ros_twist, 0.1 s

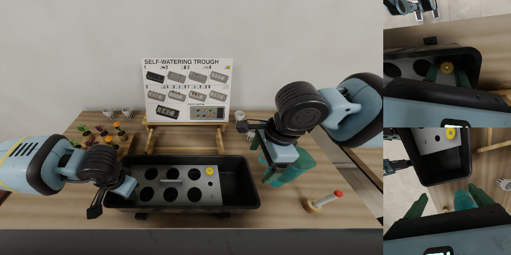R 350 -203 1041, 0 0 -100, 100 0 0, 99. L 305 221 904, 0 1 -100, 32 95 0, 36. Base. Head 0 46. Camera 136 0 1409, 70 0 -72, 0 -100 0

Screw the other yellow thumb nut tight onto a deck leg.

right_twist: {linear: {x: 0.000, y: 0.000, z: 0.000}, angular: {x: 0.00, y: 0.00, z: 0.00}}
right_gripper: {position: 0.100}
left_twist: {linear: {x: -0.004, y: 0.004, z: 0.001}, angular: {x: -0.01, y: 0.04, z: 1.97}}
left_gripper: {position: 0.036}
cmd_vel: {linear: {x: 0.000, y: 0.000}, angular: {z: 0.00}}
head: {pan: 0.00, tilt: 0.00}
